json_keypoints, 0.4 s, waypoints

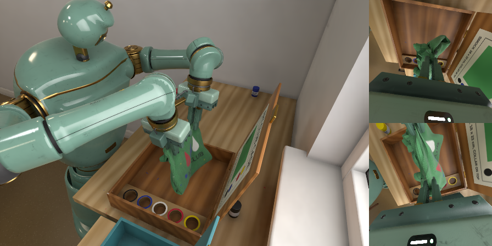R 526 -65 232, -1 25 -97, 100 3 0, 8. L 522 54 233, 1 -19 -98, 100 3 0, 7. Base. Camera 778 -419 672, -40 67 -63, 85 53 1
{"right": {"points": [527.3, -95.1, 347.6, 512.3, -65.1, 231.6, 540.3, -64.3, 231.5]}, "left": {"points": [520.8, 77.3, 350.5, 535.5, 54.9, 232.7, 508.2, 54.0, 232.6]}, "base": [0.0, 0.0, 0.000]}

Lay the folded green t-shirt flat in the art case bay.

{"right": {"points": [527.4, -95.2, 347.9, 514.0, -65.2, 231.8, 538.8, -64.5, 231.8]}, "left": {"points": [520.7, 77.4, 350.7, 534.5, 55.0, 232.9, 509.0, 54.2, 232.8]}}
